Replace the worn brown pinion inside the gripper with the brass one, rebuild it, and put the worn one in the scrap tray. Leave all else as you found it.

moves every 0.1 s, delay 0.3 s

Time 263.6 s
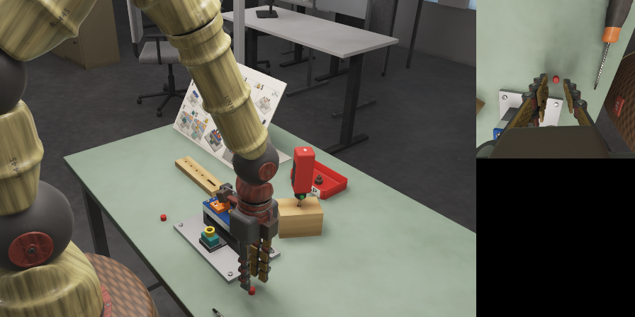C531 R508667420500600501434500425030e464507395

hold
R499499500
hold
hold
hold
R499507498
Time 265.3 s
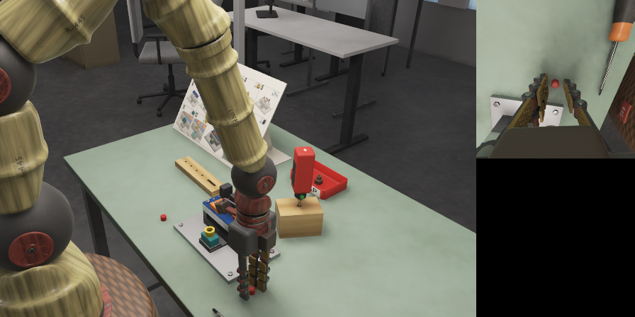C531 R508674420500600500434500425030e469511398

hold
hold
hold
hold
hold
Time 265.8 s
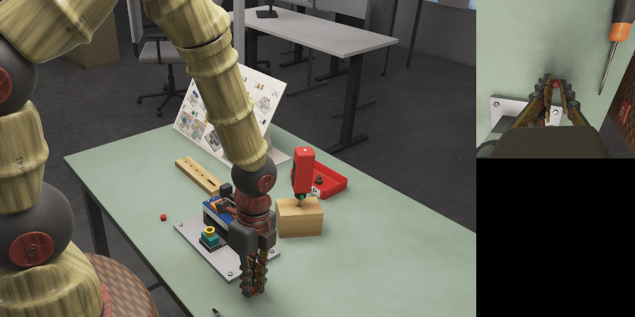C531 R508674420500600500434499425014e469511398

R500490500
R500480502501499500500
R500467509501497500500
R501459516500496500500
R501455524499495500500
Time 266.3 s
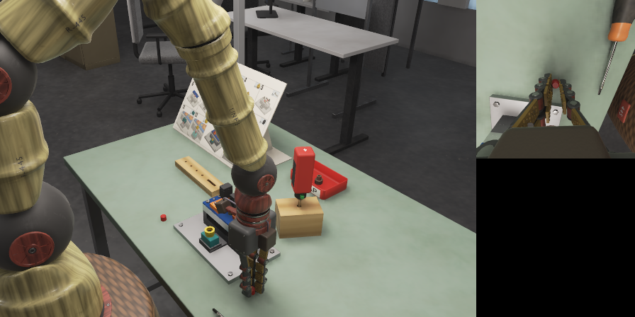C531 R508673420500600500434499425013e468511397

R501456529500495500500
R502457532500495500500
R503459532500495501500
R503459533500495501500
R502459533500495501500
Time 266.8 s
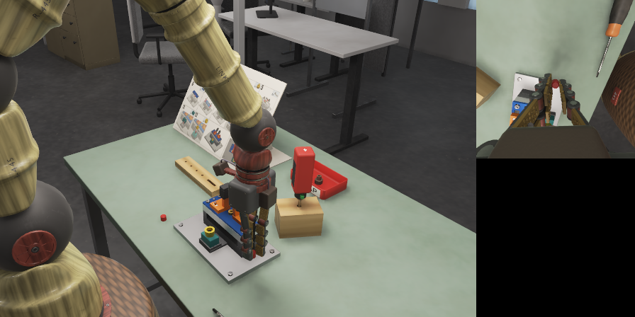C531 R508654430501600500440500420013e456502394

R502461534501495501500
R502468533501495501500
R502486528500496500500
R501506522500496500500
R501522512
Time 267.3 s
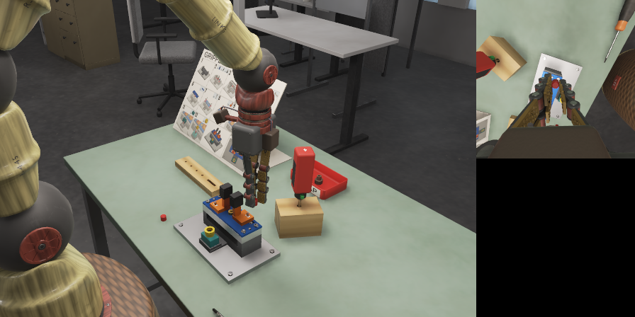C531 R509633447500600500447500415013e449497394

R500529503501498500500
R499532498
R499531497
R500526498
R500520498
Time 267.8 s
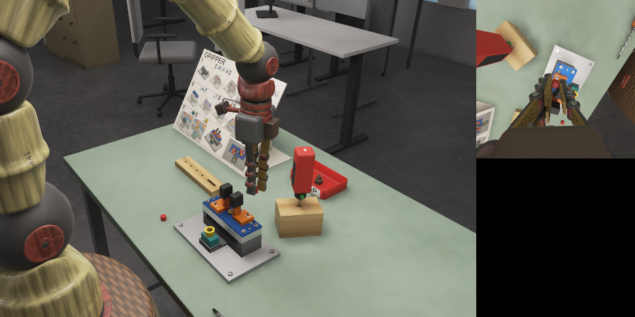C531 R509637458500600499452499412013e454500401

R500510499
hold
hold
hold
hold
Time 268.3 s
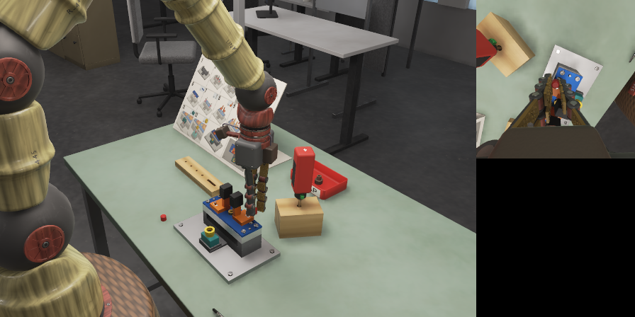C531 R509650457500600500453500412013e459505406

hold
R500498498
hold
hold
hold
hold
